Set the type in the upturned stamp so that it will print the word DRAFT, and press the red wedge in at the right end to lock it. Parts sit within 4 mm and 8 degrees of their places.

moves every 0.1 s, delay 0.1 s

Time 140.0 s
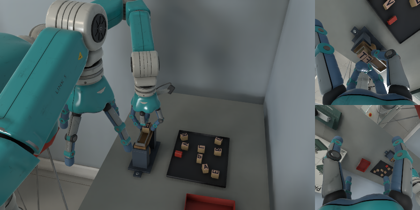C536 R470596364500600500544500590126t500427623i572500623m500572623r428500623e442573305 L491650435500600500597500476030t500524623i599500606m500480623r517500587e476576503

Lt500495501m500498501
Lt500493501m500500501
L499498500t500495501
hold
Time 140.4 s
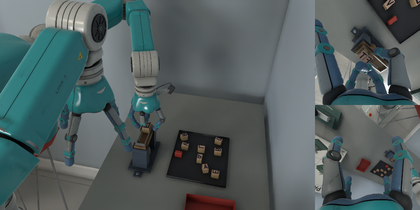C536 R470596364500600500544500590126t500427623i572500623m500572623r428500623e442573305 L491650435500600500597500476037t500526623i599500606m500475623r517500587e476576503

Lm500501500
Lt500499500
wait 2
L499495500
L500490499
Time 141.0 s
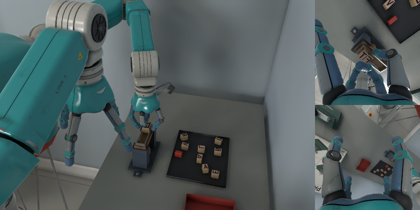C536 R470596363500600500544500590126t500427623i572500623m500572623r428500623e442573305 L491650435500600500597500476033t500523623i599500606m500477623r517500587e476576503

L505485497
L513483493500499500500
L524487488500493500500
L533494484500485500500
